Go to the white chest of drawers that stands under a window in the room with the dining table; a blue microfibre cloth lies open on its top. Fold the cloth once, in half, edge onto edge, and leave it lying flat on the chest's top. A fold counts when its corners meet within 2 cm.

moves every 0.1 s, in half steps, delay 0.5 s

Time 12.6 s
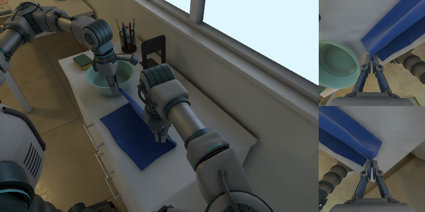C545 R498632353501600506597500475003e523583274 L455633407507600499492500400003e382582446

hold
hold
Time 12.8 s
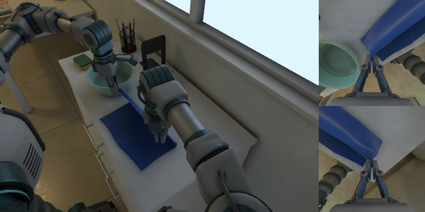C545 R497632352502600507597500475003e523583274 L455633407507600500492500400003e382583446

hold
R480514486 L482514485
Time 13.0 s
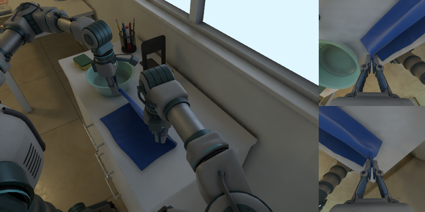C545 R497632353502600507597500475003e523583274 L455633407507600500492500400003e382583446

R462532473 L463532471
R456540467 L455542466
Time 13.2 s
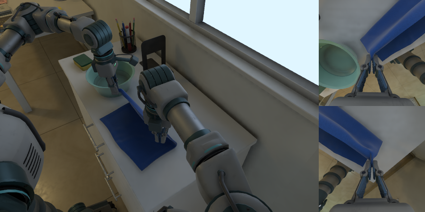C545 R497632352502600507597500475003e523583274 L455633407507600500492500400003e382583446

R459540468 L456542467
R464544472 L463542471
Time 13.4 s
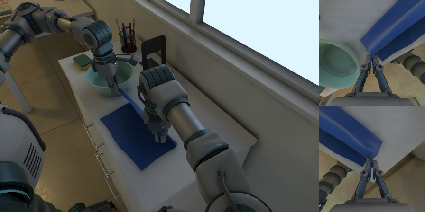C545 R497632352502600507597500475003e523583274 L455633407507600500492500400003e382583446

R468546477 L468544477
R473540481 L475540480
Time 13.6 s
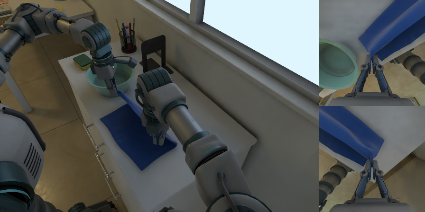C545 R495635351502600507597500475003e523584274 L452635405507600500492500400003e381583447

R478534485 L479534484
R483526487 L483528487e498510501
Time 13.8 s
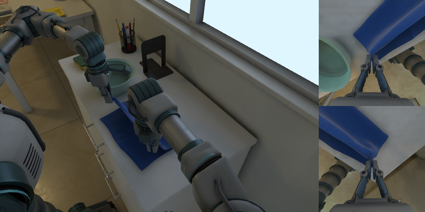C545 R490639347502600507597499475003e524586273 L448640401508600500492501400003e379585447

R487522489 L487522489
R492510493 L493510495
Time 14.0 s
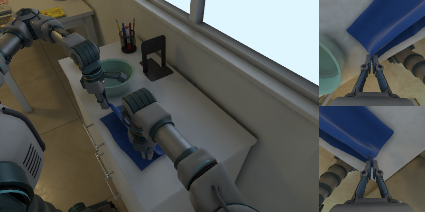C545 R486644345502600507597500475003e524589272 L444645398507600500492501400003e378588448

R496502498
hold
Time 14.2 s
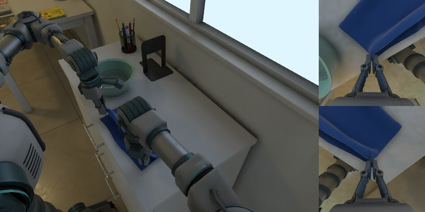C545 R484649343502600507597500475003e524591272 L441650396507600500492500400003e377590448

hold
R499496498500500500540 L499496498500500500540
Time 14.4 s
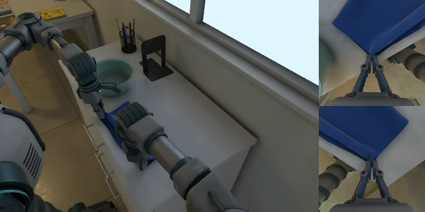C545 R482652342502600506597500475003e524593272 L440653395507600500492500400003e377592448

L499498498500500500540
L499498498500500500537
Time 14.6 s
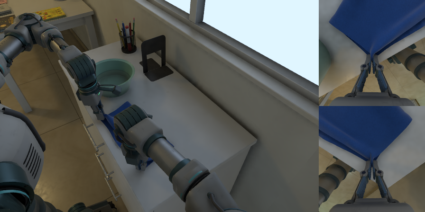C545 R482653342502600507597500475003e524594272 L439654395507600500492500400003e377592448

R499498498
hold
hold
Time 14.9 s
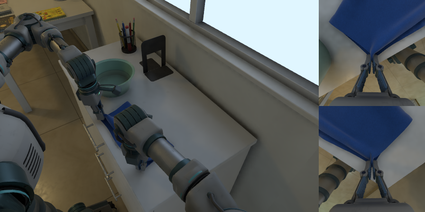C545 R482653342502600507597500475003e524594272 L439654395507600500492500400003e377592448

hold
hold
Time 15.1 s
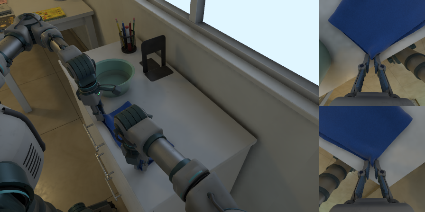C545 R482653342502600506597500475020e524594272 L439654395507600500492500400019e377592448

R499494498 L499492498
R499474498e500482500 L499474498
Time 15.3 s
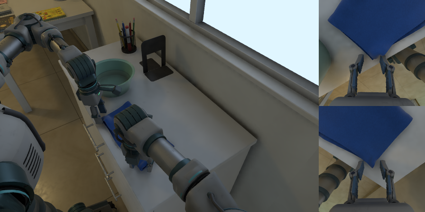C545 R482653342502600506597500475043e524594272 L439654395507600500492500400044e377592448

R499450498502502499500e499468498 L498452497500498500500
R498432497503510498500e499462494 L496432498501490497500
R498426497503518498500 L496424498501480495500
R496426498505526497500 L496426498501474495500
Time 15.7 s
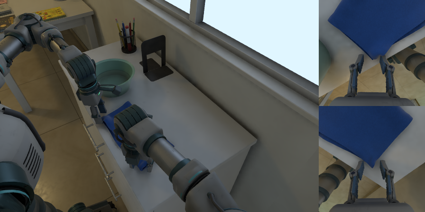C545 R482653342502600506597500475043e524594272 L439654395507600500492500400044e377592448

R496430498505530497500 L496430498501472493500
R496434498505530497500 L498434497501470493500
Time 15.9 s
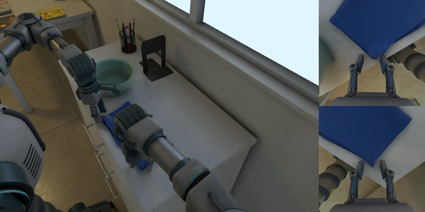C545 R482651342502600506597500475043e524593272 L439652395507600500492500400044e376591448

R498436497505530497500 L497436495501468493500
R498438497507530496500 L497438495501470493500e496462493
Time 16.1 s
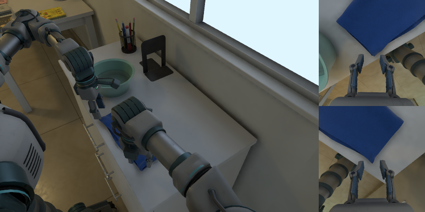C545 R482644342503600508596500472043e524588271 L439645395508600500495500400044e376588448

R498442497507528496500 L496442498500472496500
R496462498503518498500 L498462497501482497500
